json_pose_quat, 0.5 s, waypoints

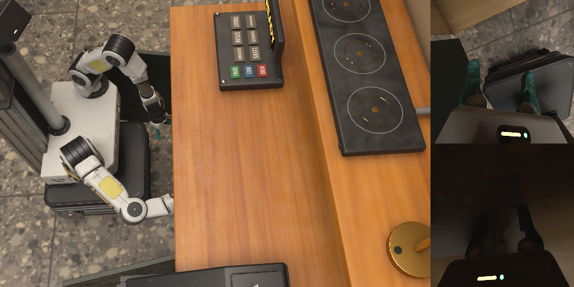R 673 -255 427, 76 -2 -65, -2 -100 0, 50. L 324 63 390, 14 -10 -98, -58 -82 0, 72. Camera 492 -832 2013, 3 45 -89, 100 -7 0
{"right": {"position": [0.673, -0.255, 0.427], "rotation": [0.006, 0.908, -0.008, 0.420], "gripper": 0.050}, "left": {"position": [0.324, 0.063, 0.390], "rotation": [0.027, 0.950, -0.301, 0.084], "gripper": 0.072}}

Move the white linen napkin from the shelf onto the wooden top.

{"right": {"position": [0.700, -0.255, 0.421], "rotation": [0.006, 0.906, -0.009, 0.424]}}
